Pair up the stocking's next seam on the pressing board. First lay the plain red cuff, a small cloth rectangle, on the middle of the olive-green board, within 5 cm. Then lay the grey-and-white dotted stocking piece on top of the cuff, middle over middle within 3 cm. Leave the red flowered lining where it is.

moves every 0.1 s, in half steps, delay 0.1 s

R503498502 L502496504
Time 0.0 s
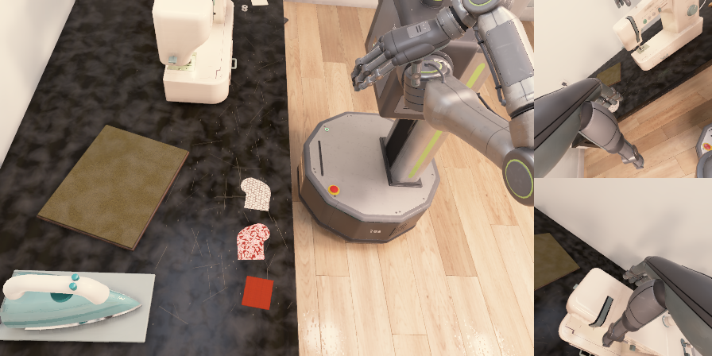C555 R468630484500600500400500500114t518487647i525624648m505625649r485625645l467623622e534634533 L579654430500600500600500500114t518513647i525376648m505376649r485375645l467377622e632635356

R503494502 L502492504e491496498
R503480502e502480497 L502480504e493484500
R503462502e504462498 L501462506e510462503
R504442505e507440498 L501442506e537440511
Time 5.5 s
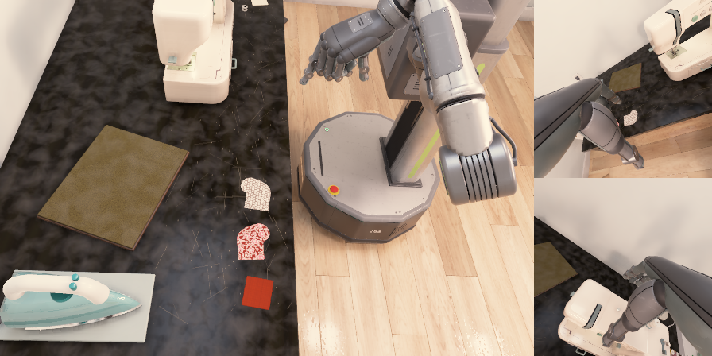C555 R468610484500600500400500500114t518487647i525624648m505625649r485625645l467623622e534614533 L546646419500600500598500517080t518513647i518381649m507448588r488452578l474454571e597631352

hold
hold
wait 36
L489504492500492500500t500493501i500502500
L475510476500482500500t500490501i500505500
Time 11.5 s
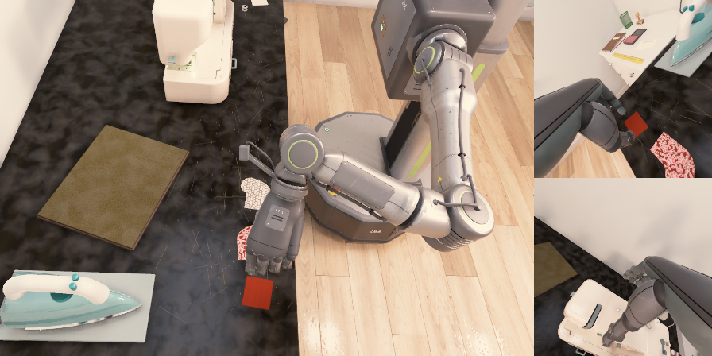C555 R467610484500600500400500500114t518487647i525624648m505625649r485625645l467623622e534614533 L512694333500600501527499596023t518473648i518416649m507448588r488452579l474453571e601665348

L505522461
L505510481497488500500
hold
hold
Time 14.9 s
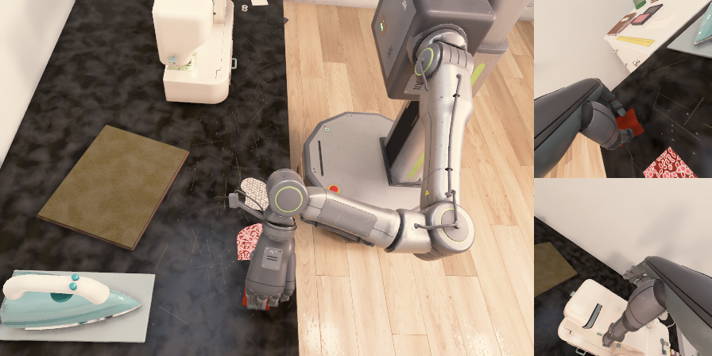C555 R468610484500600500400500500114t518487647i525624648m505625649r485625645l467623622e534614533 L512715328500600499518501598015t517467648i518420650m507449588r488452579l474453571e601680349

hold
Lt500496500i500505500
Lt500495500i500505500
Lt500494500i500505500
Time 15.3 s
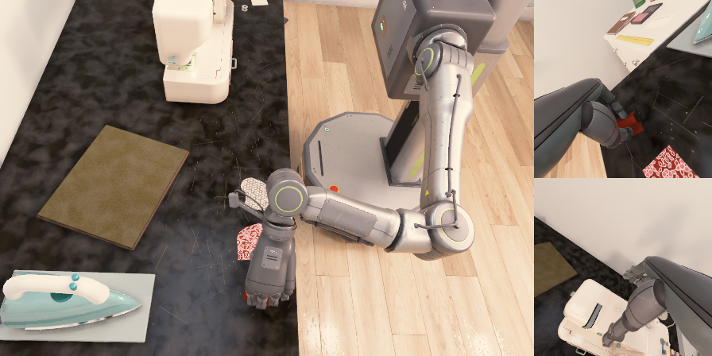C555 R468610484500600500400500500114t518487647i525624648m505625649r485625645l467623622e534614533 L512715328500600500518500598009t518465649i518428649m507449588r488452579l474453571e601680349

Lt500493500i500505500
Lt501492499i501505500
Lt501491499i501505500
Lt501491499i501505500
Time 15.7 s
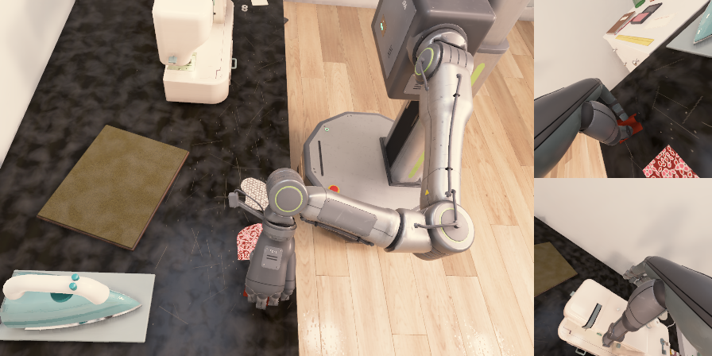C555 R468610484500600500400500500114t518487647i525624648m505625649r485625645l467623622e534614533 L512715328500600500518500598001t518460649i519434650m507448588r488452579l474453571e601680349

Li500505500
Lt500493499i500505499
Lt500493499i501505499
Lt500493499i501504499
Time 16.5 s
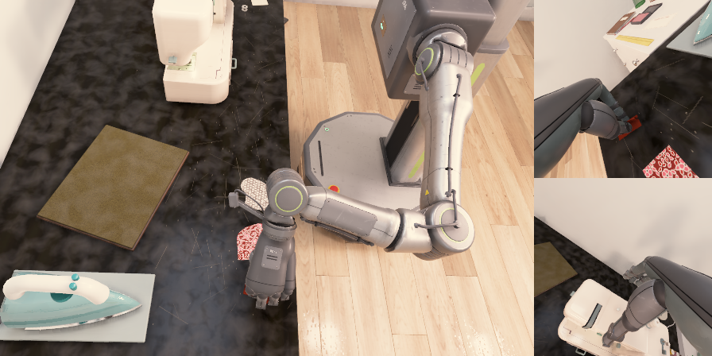C555 R468610484500600500400500500114t518487647i525624648m505625649r485625645l467623622e534614533 L512714328500600500518500598000t518455650i520438650m507448588r488452579l475453571e601680349

Lt502476491i504522491m501500496r500500496
Lt502474490i504523490l501500497
Lm500500496r500500496l501500497
Lm500500496
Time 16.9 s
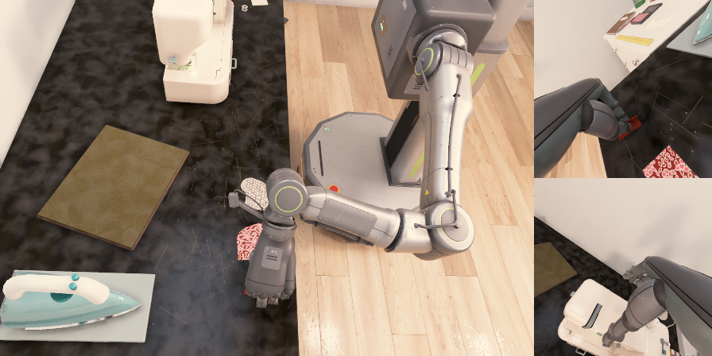C555 R468610484500600500400500500114t518487647i525624648m505625649r485625645l467623622e534614533 L512714328500600500518500598000t518455649i521440649m508448583r488452575l475453567e601680349

Lm500500496r500500497l500500497
L503504500m500500496r500499497l500500497
Lm500500496r500499497
Lr500499497l500499497
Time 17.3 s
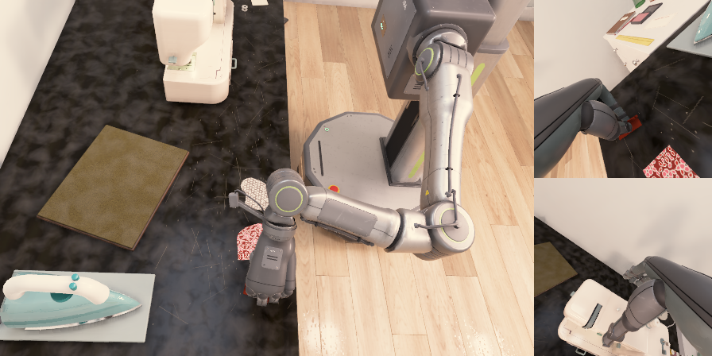C555 R468610484500600500400500500114t518487647i525624648m505625649r485625645l467623622e534614533 L512714328500600500518500598000t518455649i521440649m508448578r489452571l475453564e601680349

Lm500499497r500499497
hold
Lm500498498r499499498l500499499
Lr499498499
Ll500499499
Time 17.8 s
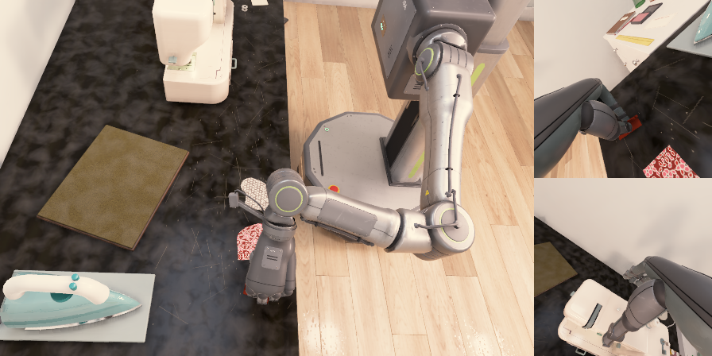C555 R468610484500600500400500500114t518487647i525624648m505625649r485625645l467623622e534614533 L512714328500600500518500598000t518455649i521440649m508446574r488449567l474451561e601680349

Lr500498499
L502496501
L503494500
L503482500
L503468502
L499448504499502502500
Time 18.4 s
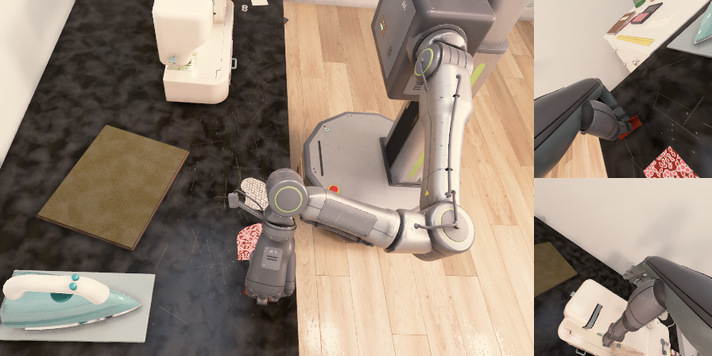C555 R467610484500600500400500500114t518487647i525624648m505625649r485625645l467623622e534614533 L512713328500600500518500598000t518455649i521440649m508446574r488449567l474451560e601678349

L494432508499508502500
L480428517500514500500
L461430531500518500500
L447442543500520500500
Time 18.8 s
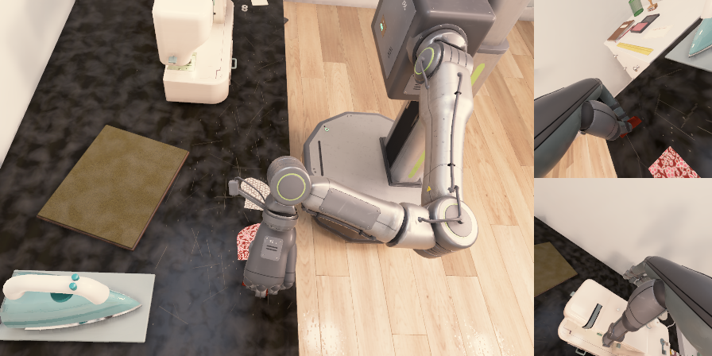C555 R468610484500600500400500500114t518487647i525624648m505625649r485625645l467623622e534614533 L509703330500600499523501597000t518455649i521440649m508446574r488449567l474451560e598674349

L438458548498518499500
L447472543497516500500
hold
L486492515
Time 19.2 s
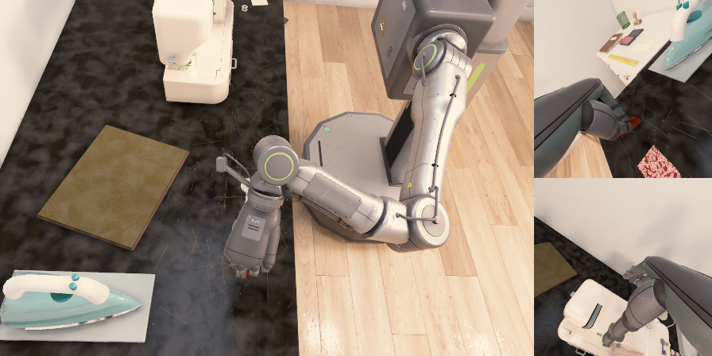C555 R467610484500600500400500500114t518487647i525624648m505625649r485625645l467623622e534614533 L501698336500600499532501595000t518455649i521440649m508446574r488449567l474451560e588679353

hold
L500496503
hold
hold
hold
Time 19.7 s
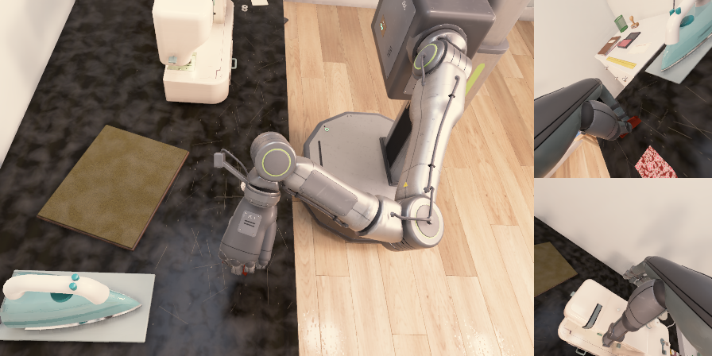C555 R467610484500600500400500500114t518487647i525624648m505625649r485625645l467623622e534614533 L500698337500600498533502595000t518455649i521440649m508446574r488449567l474451560e587680353

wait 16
L486496515500508500500
L468496529500516500500
L441498548502526501500
L420498565502530501500
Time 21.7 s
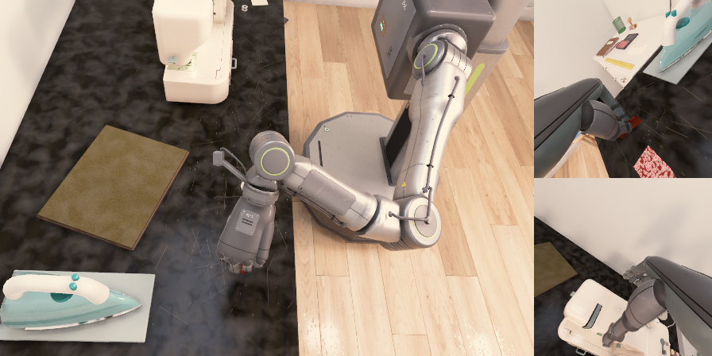C555 R468610484500600500400500500114t518487647i525624648m505625649r485625645l467623622e534614533 L497697339500600498537502593000t518455649i521440649m508446574r488449567l474451560e583682355

L406498577500534500500
L399496587500538500500
L394498590500540500500
L391498591500542500500
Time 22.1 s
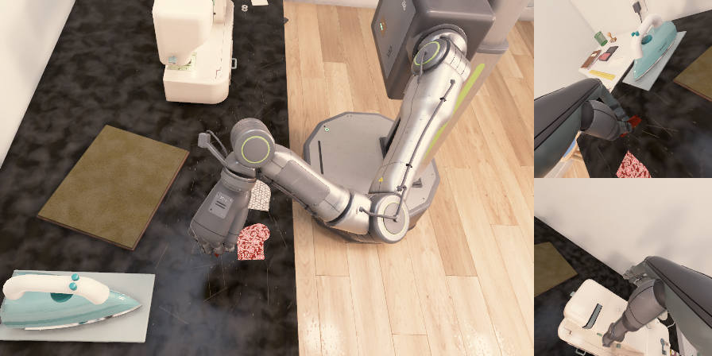C555 R467610484500600500400500500114t518487647i525624648m505625649r485625645l467623622e534614533 L482698350500600499554500584000t518455649i521440649m508446574r488449567l474451560e568689364

L391498588500542500500
L391498588499544502500
L392498586500544503500
L391498588500544503500
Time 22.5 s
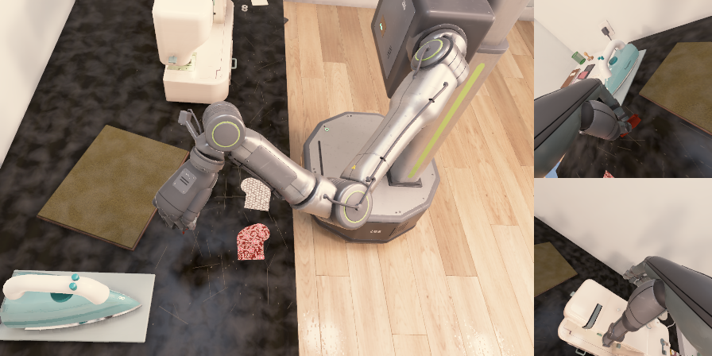C555 R467610484500600500400500500114t518487647i525624648m505625649r485625645l467623622e534614533 L465698364501600500572500570000t518455649i521440649m508446574r488449567l474451560e552692376

L389496587500542503500
L386494587500542503500
L388496588500540503500
L389496587499536502500
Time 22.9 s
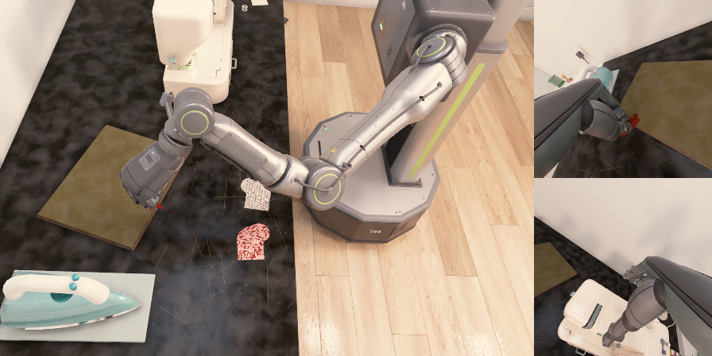C555 R467610484500600500400500500114t518487647i525624648m505625649r485625645l467623622e534614533 L447698377501600501586499551000t518455649i521440649m508446574r488449567l474451560e539690390

L398498581499532502500
L409498574499528502500
L430498560500520503500
L450498543
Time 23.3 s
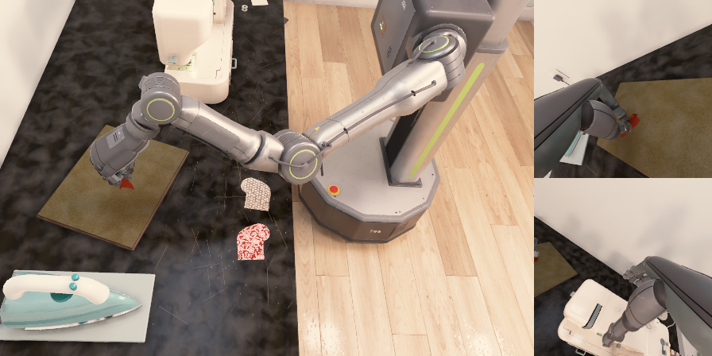C555 R467610484500600500400500500114t518487647i525624648m505625649r485625645l467623622e534614533 L431698389501600500594499535000t517455649i521440649m508446574r488449567l474451560e528684402

L473498525
L488498513
hold
hold
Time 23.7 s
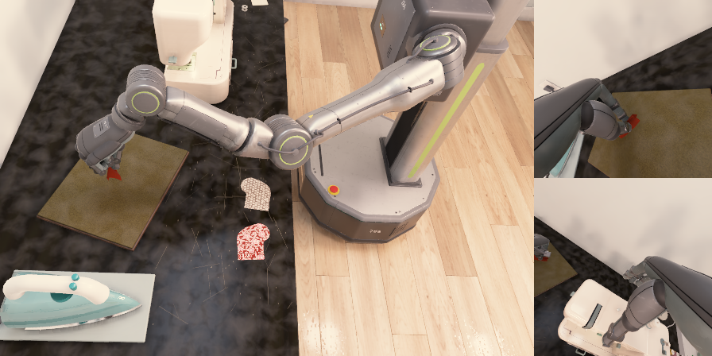C555 R467610484500600500400500500114t518487647i525624648m505625649r485625645l467623622e534614533 L426698393501600501595499532000t517455649i521440649m508446574r488449567l474451560e526683406

hold
hold
hold
hold
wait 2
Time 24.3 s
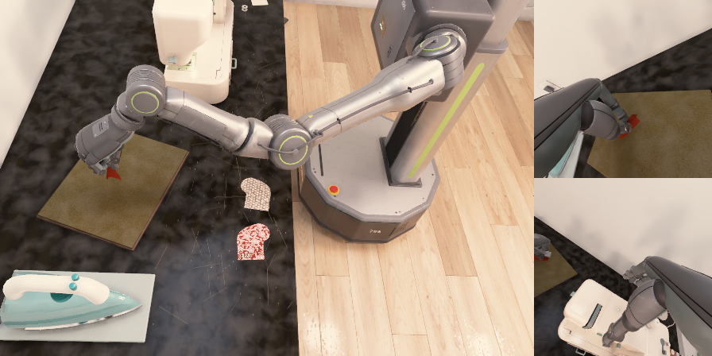C555 R467610484500600500400500500114t518487647i525624648m505625649r485625645l467623622e534614533 L426698393500600501595500532000t517455649i521440649m508446574r488449567l474451560e526683406

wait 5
L503506502
L503518502
L504532501
L504540501
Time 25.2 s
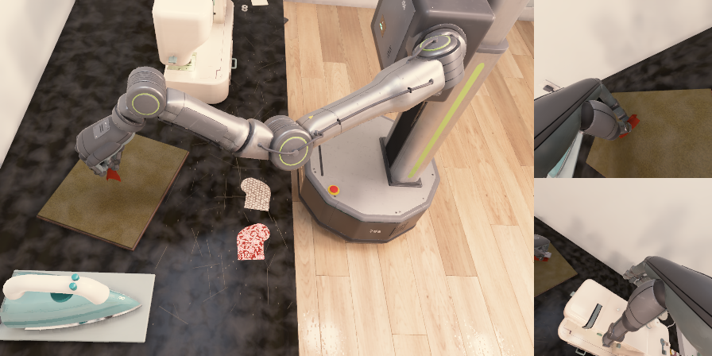C555 R467610484500600500400500500114t518487647i525624648m505625649r485625645l467623622e534614533 L426701393500600501595500533000t517455649i521440649m508446574r488449567l474451560e527684405

L503542502499500502500
L502540504
L502536504
L502530504
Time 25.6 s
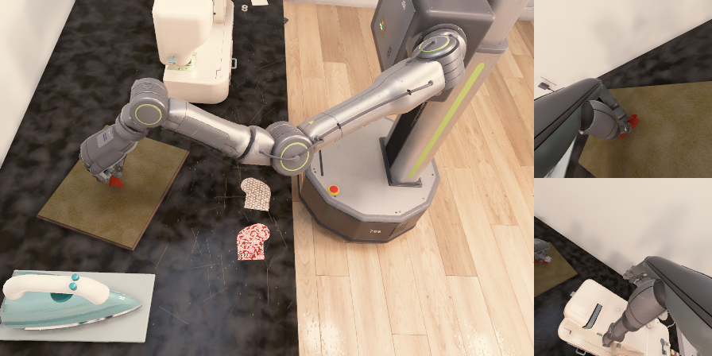C555 R467610484500600500400500500114t518487647i525624648m505625649r485625645l467623622e534614533 L426707393500600500595500533000t517455649i521440649m508446574r488449567l474451560e528689405

L503522502
L502516501
hold
hold
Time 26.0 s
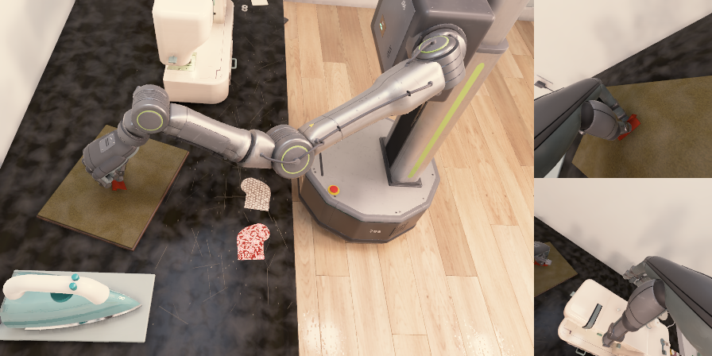C555 R467610484500600500400500500114t518487647i525624648m505625649r485625645l467623622e534614533 L426711394500600500595500533000t517455649i521440649m508446574r488449567l474451560e529691406

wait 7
L503498502
hold
L503500502
L503502502
hold
hold
L502498501t503476491i503520491m500500501
Lt501489495i500507496m500501504r500501502l501501502
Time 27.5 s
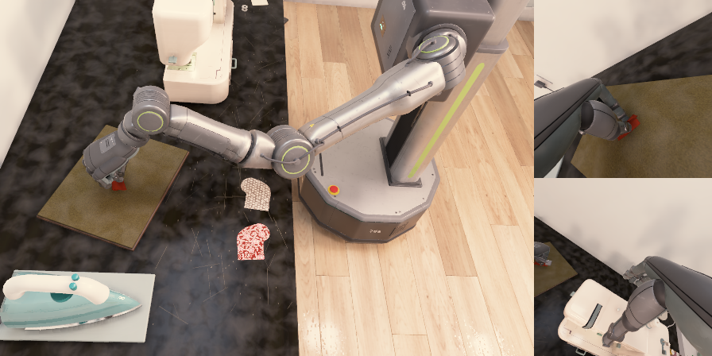C555 R468610484500600500400500500114t518487647i525624648m505625649r485625645l467623622e534614533 L426711394499600500595500532000t517455649i520439649m508446574r488449567l474451560e529692406

Lt501509499i498484501m500503509r500502504l501502507
Lt501520499i498475500m500501508r500503510l501502506
Lt501523500i498473500m500501504r500502509l500501504
L503496502t500515500i499478499m500500503l500500502
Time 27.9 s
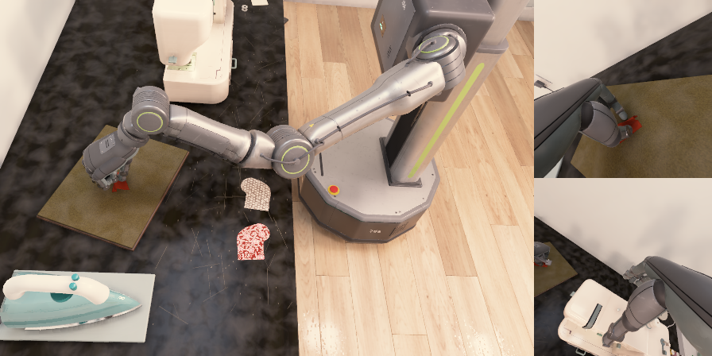C555 R468610484500600500400500500114t518487647i525624648m505625649r485625645l467623622e534614533 L426711394500600500595500533020t518471648i518418649m508448583r488452575l475453567e529691406

Lt500505500i500491499m500500503l500500502
Li500501500m499500505r500500502
L503494502r500500501l500500502
L503486502i500504501m500500502
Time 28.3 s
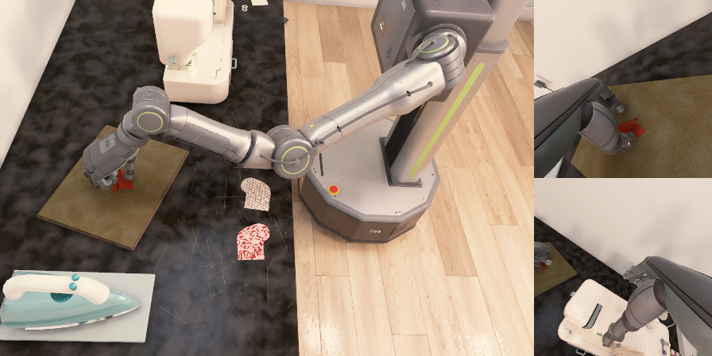C555 R467610484500600500400500500114t518487647i525624648m505625649r485625645l467623622e534614533 L426711394500600500595500533028t518476648i518411649m507449588r488452579l474453569e529692405

L503474502l501500502
L504454501
L513438502l501501501
L539426502500504500500
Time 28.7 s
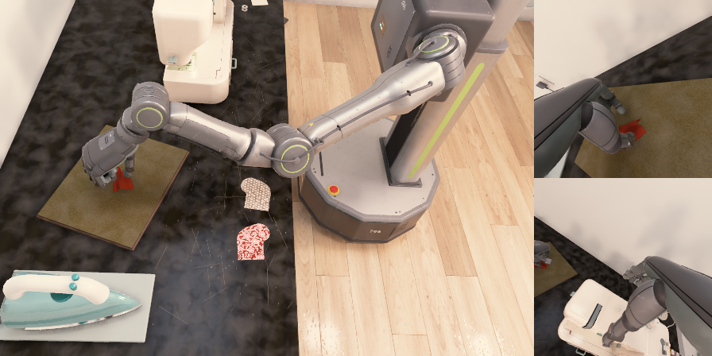C555 R467610484500600500400500500114t518487647i525624648m505625649r485625645l467623622e534614533 L426706394499600500595501533027t518476648i518413649m508448588r488452579l475453571e528689405

L569428502500510500500
L601444499500514500500
L625466497500518500500
L638486497501522498500
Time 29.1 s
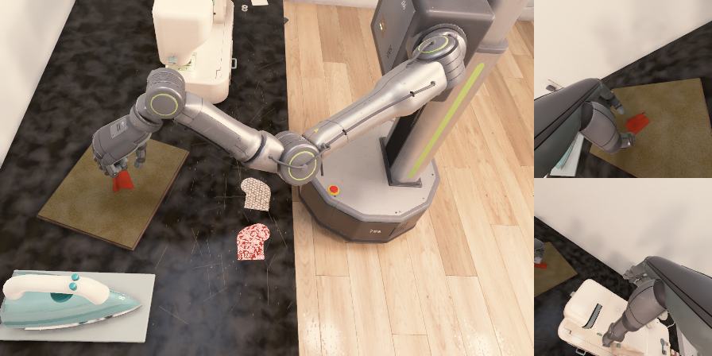C555 R468610484500600500400500500114t518487647i525624648m505625649r485625645l467623622e534614533 L439697393498600499596502527027t518476648i518413649m508448588r488452579l475454571e535691396

L645496497500524497500
L650500498500526497500
L654500499501526496500
L656500500502528497500
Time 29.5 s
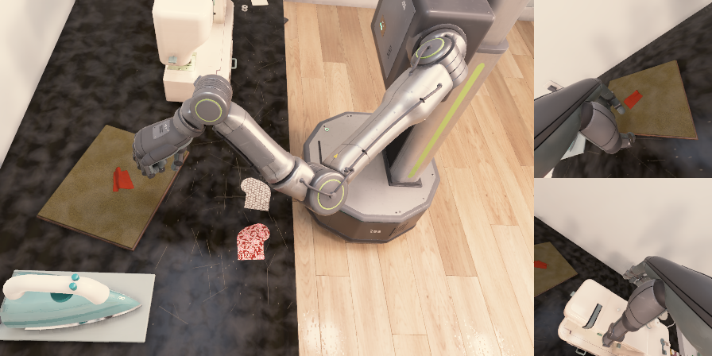C555 R467610484500600500400500500114t518487647i525624648m505625649r485625645l467623622e534614533 L461697393498600498599503515027t518476648i518413649m508448588r488452579l475454571e551696379

L656502500502528497500
L656502500502528497500
L652502502502528497500
L640502504502526497500
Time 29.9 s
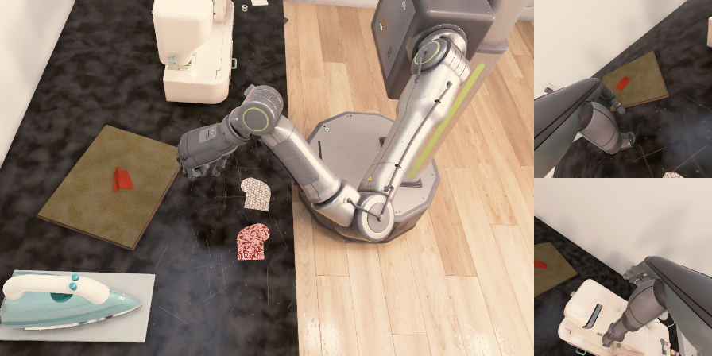C555 R468610484500600500400500500114t518487647i525624648m505625649r485625645l467623622e534614533 L484697392498600498600502500027t518476648i518413649m508448588r488452579l475454571e575690360

L629500505502524497500
L615500504502520497500
L599498502502518497500
L580498503502516497500
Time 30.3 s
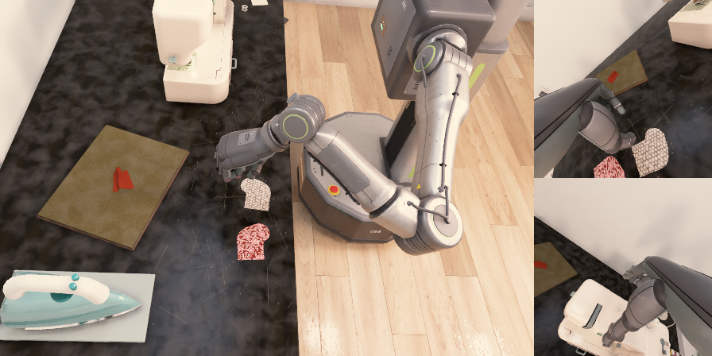C555 R468610484500600500400500500114t518487647i525624648m505625649r485625645l467623622e534614533 L503697392498600498599502488027t518476648i518413649m508448588r488452579l475454571e600670348

L562498502502512497500
L542498501504508498500
L524498501503504500500
hold
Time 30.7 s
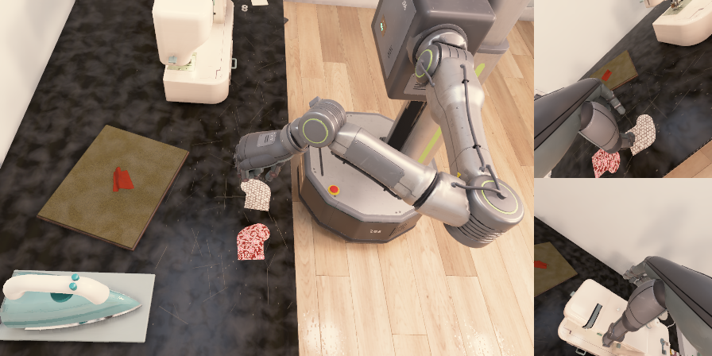C555 R468610484500600500400500500114t518487647i525624648m505625649r485625645l467623622e534614533 L510698392499600499598501483027t518476648i518413649m508448588r488452579l475454571e611651347

hold
hold
hold
hold
hold
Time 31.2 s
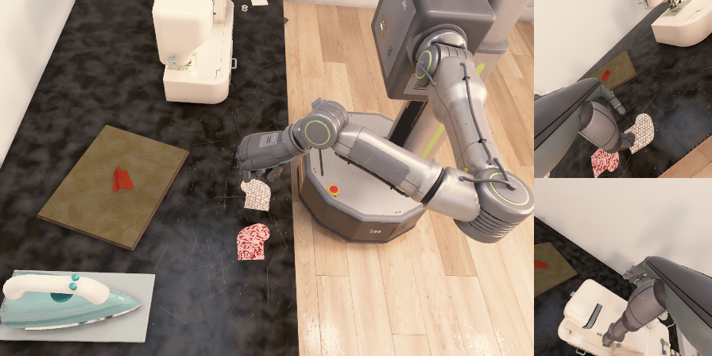C555 R468610484500600500400500500114t518487647i525624648m505625649r485625645l467623622e534614533 L511698392499600500598501483027t518476648i518413649m508448588r488452579l475454571e612649347

hold
L504498501
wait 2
L504496501
hold
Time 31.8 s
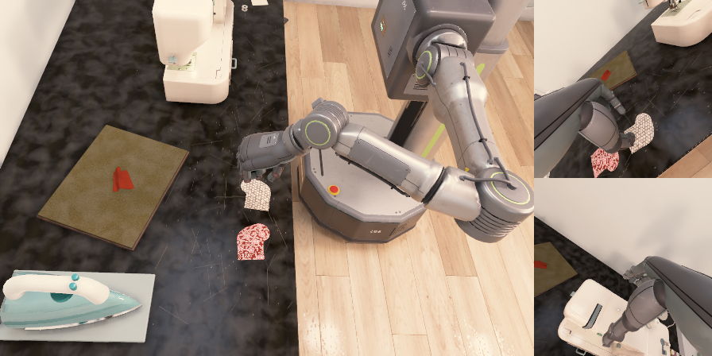C555 R468610484500600500400500500114t518487647i525624648m505625649r485625645l467623622e534614533 L511698392499600500598501483027t518476648i518413649m508448588r488452579l475454571e612648347

hold
hold
L502516501t500498500i500503500
L502536501t500497500i500504500
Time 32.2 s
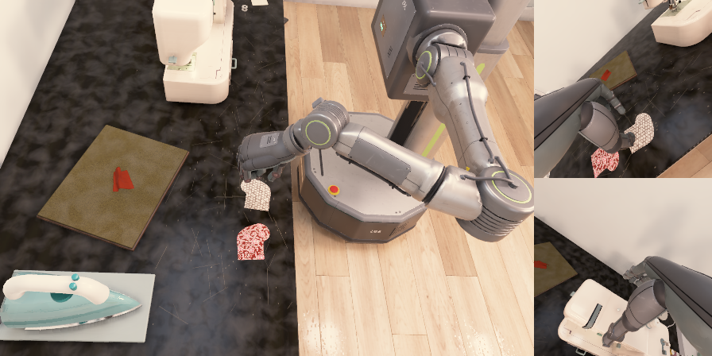C555 R468610484500600500400500500114t518487647i525624648m505625649r485625645l467623622e534614533 L511698392499600500598501483027t518476648i518413649m508448588r488452579l475454571e612648347

L502558504t501491499i501510498m500500498r500500498l500499498
L504572505t500499500i500501500m499500500r499500500l500499500
L505572506m500500501r500500501l500500501
L505564506r500500501
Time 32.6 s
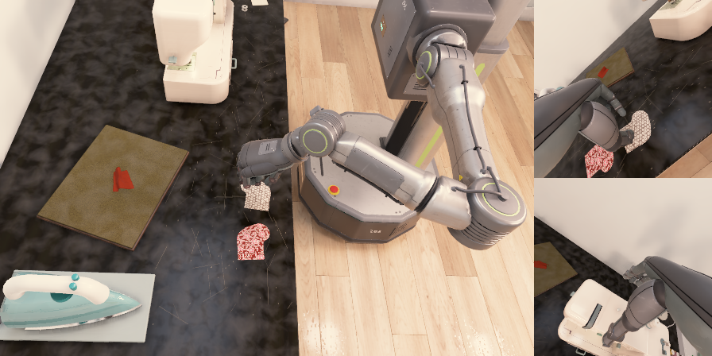C555 R467610484500600500400500500114t518487647i525624648m505625649r485625645l467623622e534614533 L511707392499600500598501483019t518471648i519419649m507449587r488452578l475453570e612661346

L504548505t500501500
L505534504
L503520502
hold
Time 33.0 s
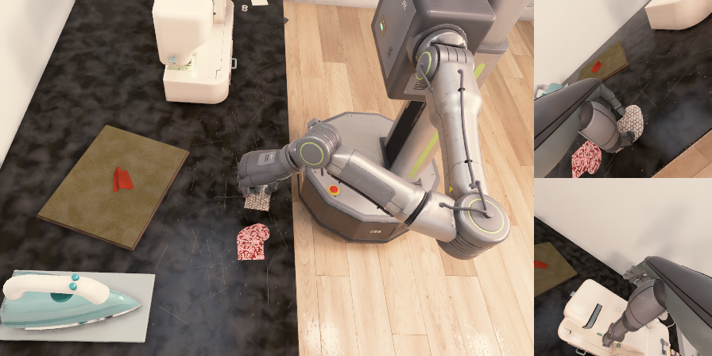C555 R468610484500600500400500500114t518487647i525624648m505625649r485625645l467623622e534614533 L511715393499600500598501483023t518473648i518416649m508449589r488452579l475454571e612669346

hold
Li500499500
L502506501501500498500
hold
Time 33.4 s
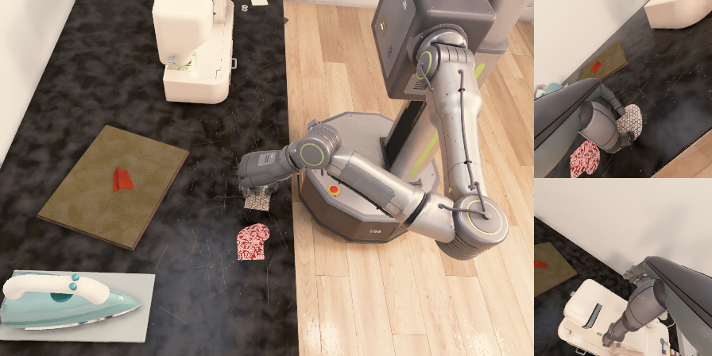C555 R468610484500600500400500500114t518487647i525624648m505625649r485625645l467623622e534614533 L511715393499600500598501483023t518473648i518416649m508448589r488452579l475454571e611670346

Lt500500501
Lt500499501i500501500
L503504500t500496500i500504500
L503504500t501495500i500505500
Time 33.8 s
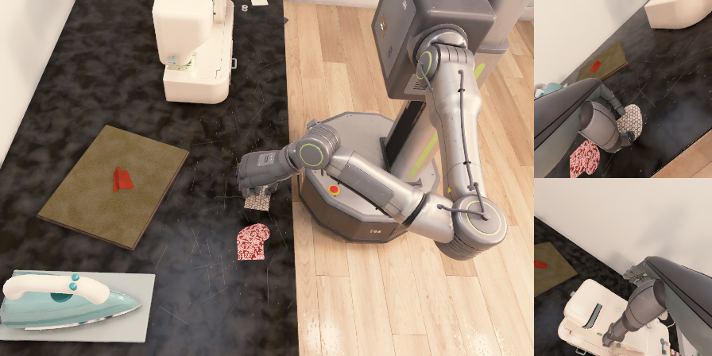C555 R468610484500600500400500500114t518487647i525624648m505625649r485625645l467623622e534614533 L511715393500600500598500483022t517473648i518416649m508448589r488452579l475454571e611670347

Lt501494500i500505500
Li500505500
Lt500494500i500505500
L502502501t500493500i500505500
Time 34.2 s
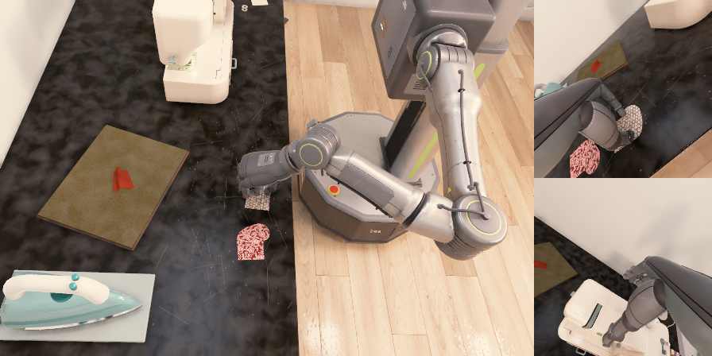C555 R468610484500600500400500500114t518487647i525624648m505625649r485625645l467623622e534614533 L511715393500600500598500483018t518471649i518421649m508448589r488452579l475454571e611670346

Lt500492499i500506500
Lt500491499i500506500
Lt500491499i500506500
Li501506500
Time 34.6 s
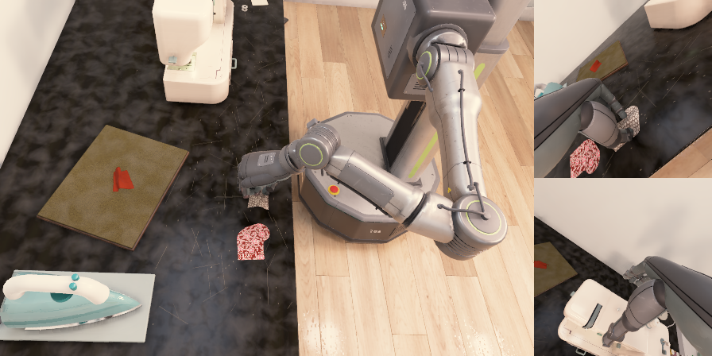C555 R467610484500600500400500500114t518487647i525624648m505625649r485625645l467623622e534614533 L511715393500600500598500483007t518463648i518428650m508448589r488452579l475454571e611670346

L504504501t500496500i501507500
Lt500496500i501508499
Lt500495500i501508499
Lt500495500i501508499
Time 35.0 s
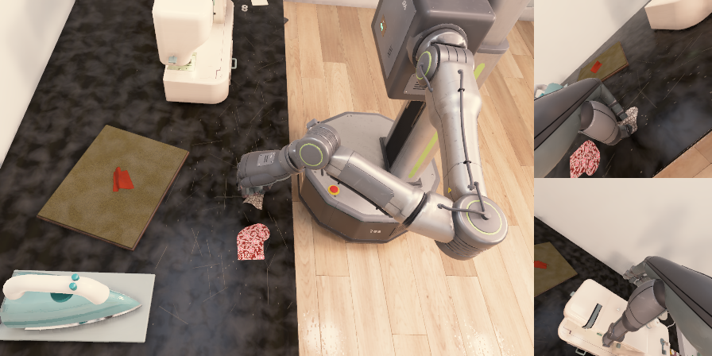C555 R468610484500600500400500500114t518487647i525624648m505625649r485625645l467623622e534614533 L511715393499600500598501483000t518458648i519433650m508448589r488452579l475454571e611669346

L504502501t500495500i501506499
Lt500495500i501506499
Lt500494500
L503502500t500493499i501506498
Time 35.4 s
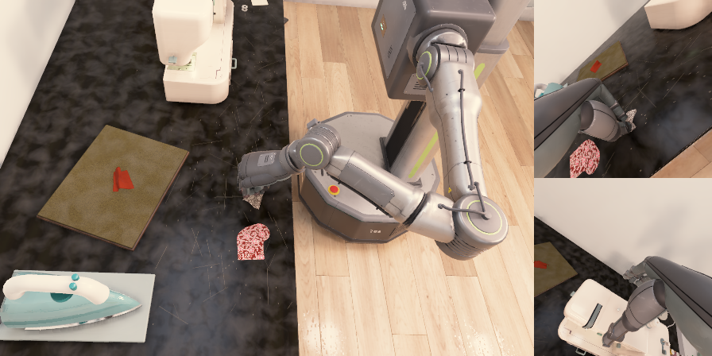C555 R468610484500600500400500500114t518487647i525624648m505625649r485625645l467623622e534614533 L511714393499600500598501483000t518455649i520437650m508448589r488452579l475454571e611669346

Lt500492498i501507498m500500499l500500499
L503504500t501484494i502516494m500500497r500500497l500500497
Lt502476491i504523491m500500496r500500496l501500497
Lt503475491i505525490m500500496l501499497
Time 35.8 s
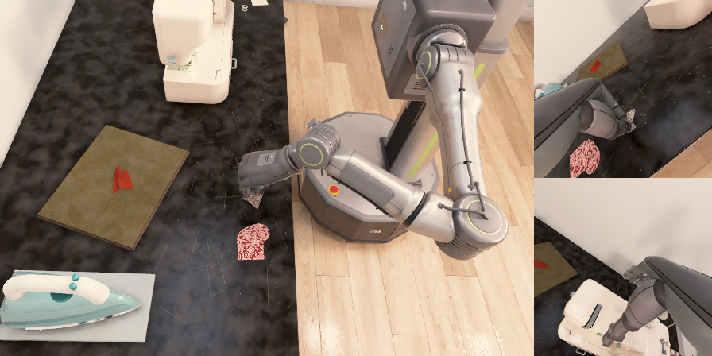C555 R468610484500600500400500500114t518487647i525624648m505625649r485625645l467623622e534614533 L511715393500600500598500483000t518454649i519437650m508448586r488452576l474454569e611669346

Lm500500496r500500496l501499497
Lm500500496l501499497
L502498501m500500496r500500497l501499497
L502494501m500500496r500499497l500499497
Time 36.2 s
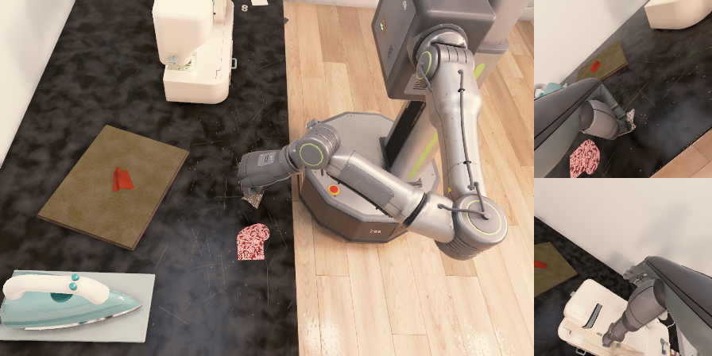C555 R468610484500600500400500500114t518487647i525624648m505625649r485625645l467623622e534614533 L511714393500600500598500483000t518454649i520438650m508448581r488452572l475452565e611669346

L502488501m500500496r500499497
L502474501m500500496r500499497l500500497
L500456503m500499497r499499497l500499498
L494438501499498502500l500499498
